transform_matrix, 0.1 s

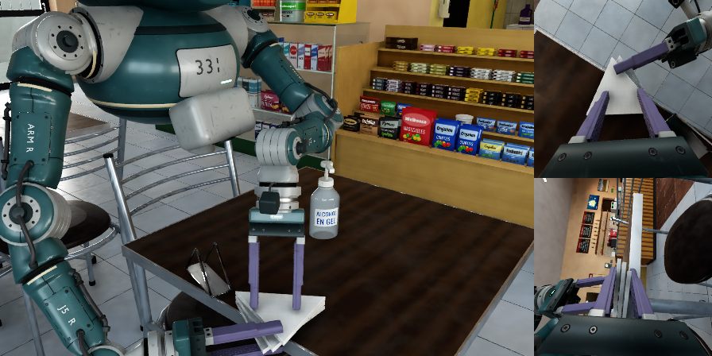R 361 -111 772, 57 82 0, 0 0 -100, 23. L 330 -70 798, 21 -27 -94, -80 -60 0, 52. Camera 703 -528 1221, -61 71 -36, 76 65 0
right matrix: 0.818 0.001 0.575 0.361 -0.575 -0.002 0.818 -0.111 0.001 -1.000 -0.001 0.772; gripper: 0.023
left matrix: 0.559 -0.803 0.207 0.330 -0.755 -0.596 -0.274 -0.070 0.343 -0.003 -0.939 0.798; gripper: 0.052

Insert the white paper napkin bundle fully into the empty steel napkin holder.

right matrix: 0.819 -0.001 0.574 0.361 -0.574 -0.002 0.819 -0.112 0.001 -1.000 -0.002 0.779; gripper: 0.000
left matrix: 0.559 -0.803 0.204 0.329 -0.756 -0.595 -0.271 -0.070 0.339 -0.003 -0.941 0.802
